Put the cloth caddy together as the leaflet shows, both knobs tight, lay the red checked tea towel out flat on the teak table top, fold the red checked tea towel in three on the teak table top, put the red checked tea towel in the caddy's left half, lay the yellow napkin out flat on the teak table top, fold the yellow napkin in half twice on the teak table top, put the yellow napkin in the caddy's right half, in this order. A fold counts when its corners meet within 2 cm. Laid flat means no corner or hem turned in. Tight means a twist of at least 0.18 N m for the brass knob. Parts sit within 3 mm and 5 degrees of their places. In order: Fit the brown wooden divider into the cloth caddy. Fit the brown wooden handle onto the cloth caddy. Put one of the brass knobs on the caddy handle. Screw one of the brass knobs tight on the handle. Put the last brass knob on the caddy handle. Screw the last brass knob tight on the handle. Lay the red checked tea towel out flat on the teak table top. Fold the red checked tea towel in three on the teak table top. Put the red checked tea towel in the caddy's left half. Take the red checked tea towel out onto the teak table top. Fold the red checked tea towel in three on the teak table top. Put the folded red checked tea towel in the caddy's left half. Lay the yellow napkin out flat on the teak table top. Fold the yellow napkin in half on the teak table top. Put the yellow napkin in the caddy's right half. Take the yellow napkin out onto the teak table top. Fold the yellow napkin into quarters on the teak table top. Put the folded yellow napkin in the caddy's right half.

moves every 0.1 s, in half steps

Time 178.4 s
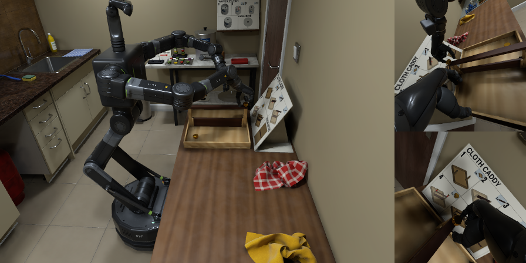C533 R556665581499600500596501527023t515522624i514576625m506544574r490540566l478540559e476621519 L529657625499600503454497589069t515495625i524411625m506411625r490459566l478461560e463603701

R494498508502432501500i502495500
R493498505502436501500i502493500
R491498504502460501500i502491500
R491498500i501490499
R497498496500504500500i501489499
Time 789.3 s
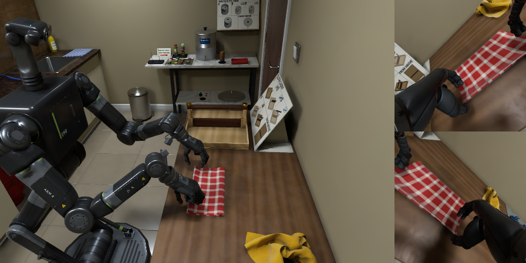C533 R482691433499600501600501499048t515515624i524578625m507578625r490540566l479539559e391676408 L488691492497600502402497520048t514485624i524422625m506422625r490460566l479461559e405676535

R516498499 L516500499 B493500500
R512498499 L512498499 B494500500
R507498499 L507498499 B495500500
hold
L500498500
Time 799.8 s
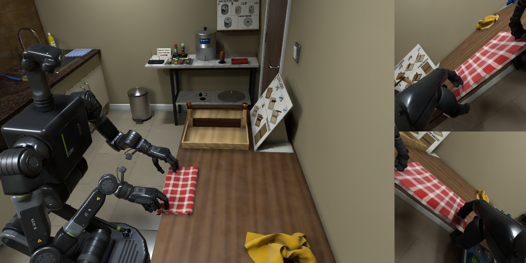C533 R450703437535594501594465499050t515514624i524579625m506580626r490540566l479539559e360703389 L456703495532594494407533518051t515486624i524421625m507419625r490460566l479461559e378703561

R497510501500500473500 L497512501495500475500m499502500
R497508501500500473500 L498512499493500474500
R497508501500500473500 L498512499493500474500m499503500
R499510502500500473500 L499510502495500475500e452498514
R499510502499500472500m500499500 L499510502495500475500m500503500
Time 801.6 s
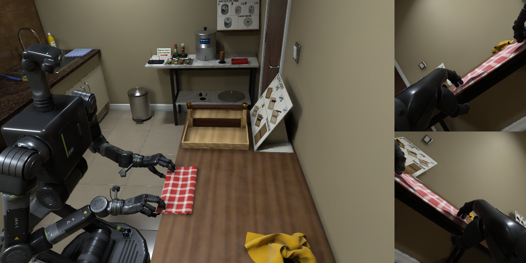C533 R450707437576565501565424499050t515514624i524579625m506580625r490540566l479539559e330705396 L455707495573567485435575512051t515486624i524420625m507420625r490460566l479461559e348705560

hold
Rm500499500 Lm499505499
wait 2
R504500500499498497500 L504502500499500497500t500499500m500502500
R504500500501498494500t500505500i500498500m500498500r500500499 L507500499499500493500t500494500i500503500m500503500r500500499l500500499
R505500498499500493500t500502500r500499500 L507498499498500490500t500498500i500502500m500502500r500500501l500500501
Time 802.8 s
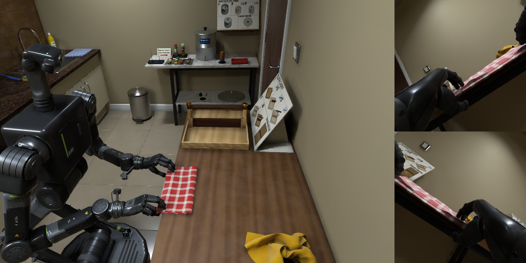C533 R452706437582557501557418499035t515522624i524572625m506573625r490540566l479539559e327706402 L457706494580558484443582510036t516478624i524428625m506428625r490460567l479461560e344706555

R502500501500500496500t500503500i500496500m500495500 Li500505500m500505500
R500500500499500497500t500504500i500496500m500494500 L503498499499500497500t500496500i500505500m500505500
R500498500t500504500i500496500 L501496498499500497500t500496500i500506500m500505500
R502498501501500498500t500504500i500495500m500493499 L500496500499500497500t500496500i500506500m500506500
R500498500501500498500t500504500i500495500m500498499 L500498500499500497500t500495500i500506500m500506500
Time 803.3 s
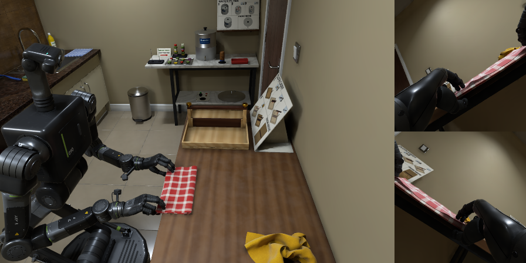C533 R452705437584554501554416500026t515527624i524567625m507568626r490540566l479539559e327706404 L457705494582554484447584510024t515473624i524434626m506433626r490460567l478461559e343706554

R499498502499500497500t500504500i500495500 L500498500499500497500t500495500i500507499m500507499
Rt500504500i500494500 L500498500499500497500t500496500m500507499
R500498500501500498500t500504500i500494500 L500498500499500497500t500495500i499507499m500507499
R500496500t500504500i500493500 L500498500t500495500m500507499
Rt500504500i499491499 L500498500t500494500i499506500m500507499
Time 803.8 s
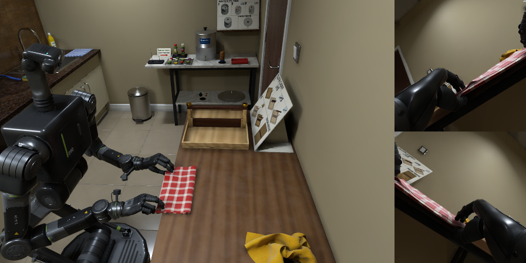C533 R451705438585553501553415499018t516532625i525563627m507568625r490540566l479539559e326706405 L456704494584552483449585509014t516468625i524440626m506438627r490460567l478461559e343706555

R503496499t499505500i499491499 Lt499493499i500507499m500502498
Rt500505500i499490499 L502498501t499493499i500508499m500502498
R503498499t500505500i499497499 L502500501t499492499i499505499
Rt500505500 Li499503498m500502499
Rt500505500 Lt500493499
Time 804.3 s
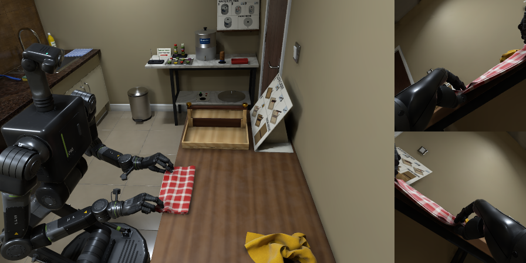C533 R451704438585553501553415499009t515538625i524556626m507567625r490540566l479539559e326706405 L456703494584552483449585509008t514462625i525442627m507438626r490460567l478461559e343706555

Rt500506500 Lt501492499m500502499
Rt500507500 Li499503499
Lt501494498i499504499m499503499r500500499
Rt500505498i500496499m500497500 Lt501488495i498508497m499507497r500500497l500500498
Rt501513495i499491497m499492498r500500498l500500498 Lt502482492i497511496m499510496l501500497
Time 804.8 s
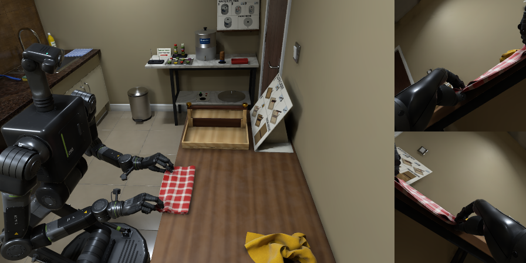C533 R451704438585553501553415499005t515543626i524558626m507567625r490540566l479539559e326706405 L456703494584552483449585509005t515459625i525441626m506437626r490460565l478461559e343706555

Rt502519492i498487496m499490497r500500497 Lt502481492i497511496m500510496r500500497
Rt502521492i497487496m499491497l501500497 Lr500500497l501499497
Rt502519493r500500497 Lr500500497
Rm500495498r500500497l501501497 Lr500500497l500500498
Lr500500497l500500498
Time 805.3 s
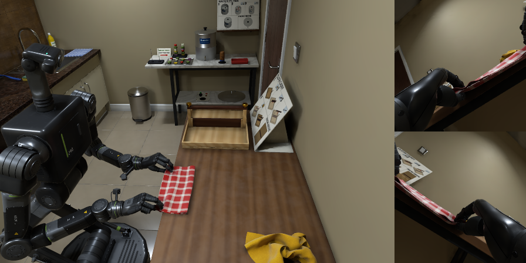C533 R451704438585553502553415499000t514545625i524556626m506561624r490540562l479539556e326706405 L456703494584552483449586509003t514458624i524441626m507438625r490460561l479460555e343706555

Rt503520492i497486495m500494498r500500497l500500498 Ll500500498
R505498498l500500498 L504500502501500503500r500499497l500499498
R505492498499500502500r500501497l500500498 L504494502502500505500l500499498
R505484498498500504500l500501498 L506486501501498507500
R505478498499500506500r500501498 L507478499502498510500r500499499l500499499e505502494
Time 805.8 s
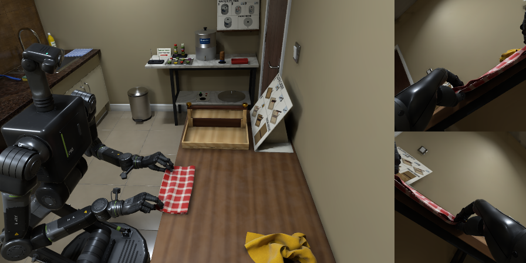C533 R451702437584554501554416500000t514545625i525556627m506560624r490541558l479540552e327706404 L457702495583554484447584509002t514457624i523442626m507438625r490459557l478459552e343706554

R504472500499500506500r499501498l500501499e517500480 L507470499502500513500e518502505
R505466498500500509500l500501499 L507466499502502513500r499499499
R508464497499500511500r499501499 L512464499502502513500r499499499
R512464499501500512500m500495498r500502499 L516462499503500511500
R514466498501500512500 L518464500503500511500r500499499
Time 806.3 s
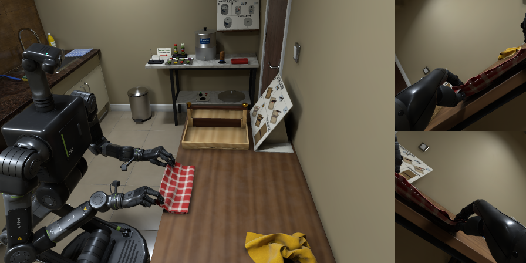C533 R453695437580560501560420500000t515545625i525556627m506560624r490542556l478541551e334706396 L459694494577562485439578511002t514457624i523443625m507439625r490458556l478458551e352706558

R517466498501500512500 L518466500502500513500
R520466497498500512500 L517466498502500513500
R519468499498500512500 L518468496503500511500
R519468499499500511500 L519468494503500508500
R520470497500500509500 L520470497503500508500
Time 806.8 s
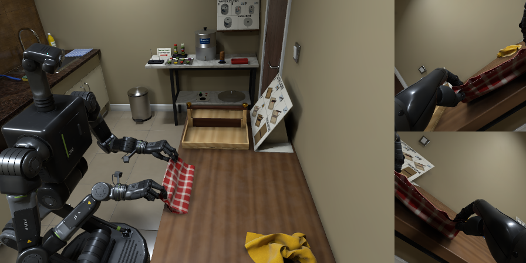C533 R457687437574568501568426500000t515545625i525556627m506559624r490543556l478542551e348705391 L463686494571569486432572513002t514457624i523443625m507439625r490457556l478458551e366706560

R522470498501500507500 L522472498501500507500
R522470496501500507500 L523472499501500507500
R523472499501500507500 L524472497501500507500
R526472498501500507500 L523470499503500508500
R526472498501500507500 L522470498503500508500
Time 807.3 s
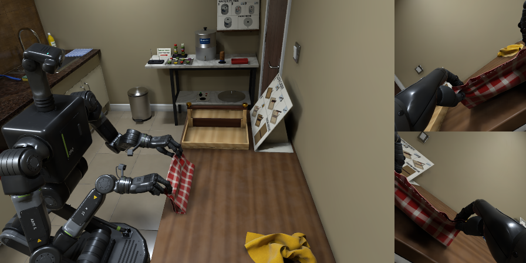C533 R462681436569572501572431500000t515545625i525556627m506559624r490543556l478542551e360704390 L468680493566574487427567514002t514457624i523443625m507439625r490457556l478458551e379704558

R526472498499500506500 L522470498501500507500e551488493
R524472497499500506500 L522472498500500504500
R522470496500500504500 L523472499500500504500
R522468496501500503500 L523472499
R522470498501500503500e544484498 L525470500501500503500
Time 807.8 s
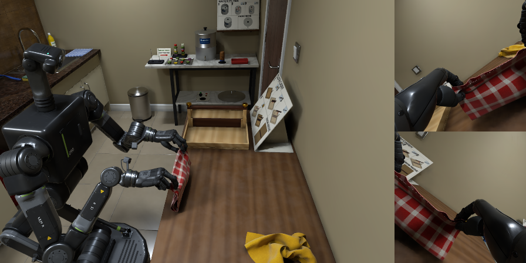C533 R468674436566575501575434500000t515545625i525556627m506559624r490543556l478542551e372701391 L474673492562577487424564514002t514457624i523443625m507439625r490457556l478458551e390702555

R519470499500500504500 L521470499501500503500
R516470499 L516468499501500503500
R512468499499500502500 L510468498501500503500
R506466501 L507466499
R504464500 L504464500
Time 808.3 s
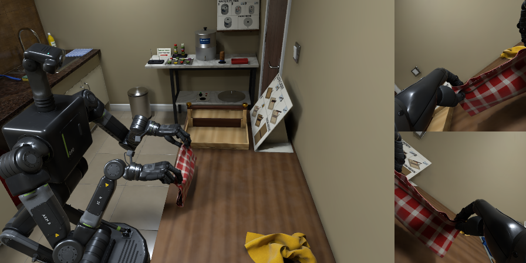C533 R472667436564577501577436500000t515545625i525556627m506559624r490543556l478542551e382698391 L478666492561579488423562514002t514457624i523443625m507439625r490457556l478458551e399698552

R503462499 L503464499
R503464499 L501464498
R500466500 L501468498
R500470500 L500472500
R498476499 L500478500
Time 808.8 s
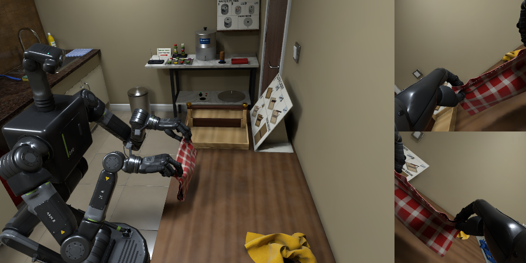C533 R473659435564577501577436500000t514545625i525556627m506559624r490543556l478542551e389694393 L479658492561579488423562514002t514457624i523443625m507439625r490457556l478458551e405695549

R498486499 L498484499
hold
L497496501
hold
hold
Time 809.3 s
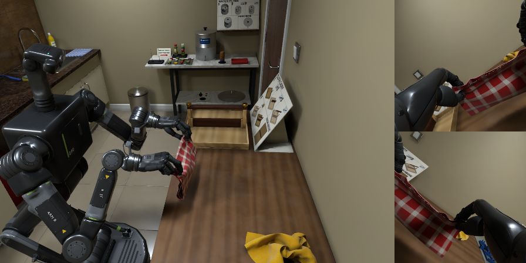C533 R473657435564577501577436500000t514545625i525556627m506559624r490543556l478542551e390694393 L479656492561579488423562514002t514457624i523443625m507439625r490457556l478458551e407694549

hold
hold
R497496501
R496496500
hold
hold
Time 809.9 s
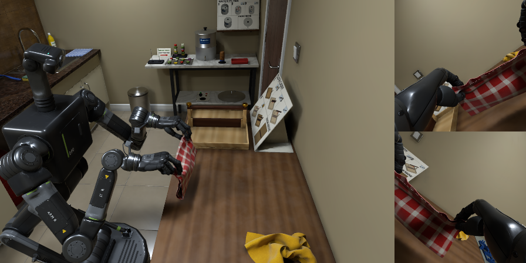C533 R472657435564577501577436500000t514545625i525556627m506559624r490543556l478542551e390694393 L479656492561579488423562514002t514457624i523443625m507439625r490457556l478458551e406694549

hold
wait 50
R497490501 L497490501
R496480500 L496480500
R496468500 L495468502501500498500
R496460500501500498500 L495460502
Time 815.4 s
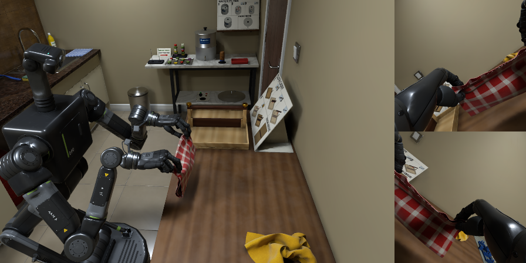C533 R472654435564577501577436500000t514545625i525556627m506559624r490543556l478542551e392692393 L478653492561578488423562515002t514457624i523443625m507439625r490457556l478458551e409693548

R496452500 L495452502499500497500e533474493
R495448502 L493448501
R492446503 L492448503
R492446503499502497500 L490446502501500498500
R492446503 L490446502499500497500
